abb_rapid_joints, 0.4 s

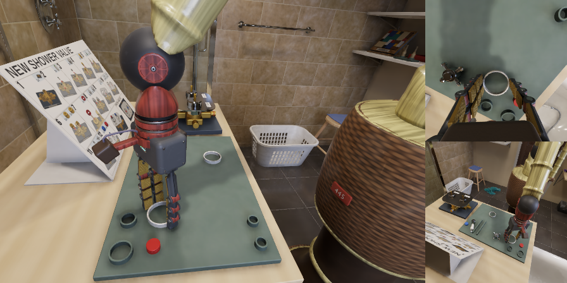R joints 0 30 36 79 0 34 151, 638 2 35, 0 0 -100, -50 87 0, 58. Torso joints 258. Camera 631 310 372, -23 -83 -51, -97 22 8
MoveAbsJ [-0.2,30.4,35.8,79.5,-0.3,34.0,150.6], vmax, fine, tool0;
g_MoveTo 58.4;
Set_torso [257.6];

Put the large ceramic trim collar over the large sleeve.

MoveAbsJ [0.5,25.1,34.1,82.1,-0.3,38.3,149.8], vmax, fine, tool0;
g_MoveTo 53.6;
